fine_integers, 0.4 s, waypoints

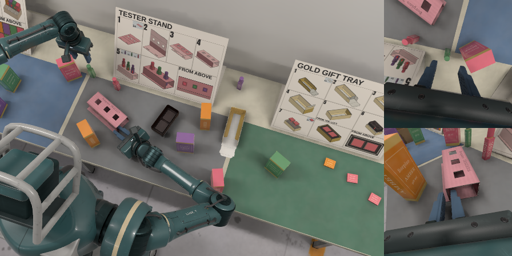R 391 34 28, 32 85 -42, 94 -35 1, 13. L 568 239 163, 0 0 -100, -4 100 0, 44. Base. Camera 10 -414 1445, 33 13 -94, 36 -93 0
39081,3350,2761,-18244,-12817,-11810,1297,56769,23884,16277,637,-31400,54,4397,0,0,0

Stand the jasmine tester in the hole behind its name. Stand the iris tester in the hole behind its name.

38483,1755,3679,-18227,-12808,-11804,1297,56763,23890,16293,627,-31395,64,4397,-3,-17,0
